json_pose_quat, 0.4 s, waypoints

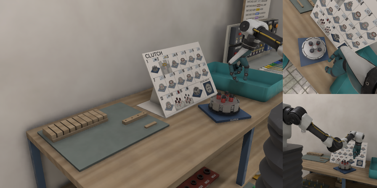R 482 -484 148, -35 -3 -94, 89 32 -34, 9, tips 15 30 124, 15 64 126, 6 43 74, -10 40 66, -21 39 60. Base. Camera -14 593 512, 68 -63 -37, -68 -73 -1
{"arm": {"position": [0.482, -0.484, 0.148], "rotation": [0.135, -0.571, -0.801, 0.113], "gripper": 0.009, "thumb": [0.015, 0.030, 0.124], "index": [0.015, 0.064, 0.126], "middle": [0.006, 0.043, 0.074], "ring": [-0.010, 0.040, 0.066], "little": [-0.021, 0.039, 0.060]}, "base": [0.000, 0.000, 0.000]}

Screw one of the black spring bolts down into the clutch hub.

{"arm": {"position": [0.510, -0.419, 0.143], "rotation": [0.068, -0.239, -0.967, 0.051], "gripper": 0.008, "index": [0.016, 0.064, 0.126], "ring": [-0.010, 0.040, 0.065]}}
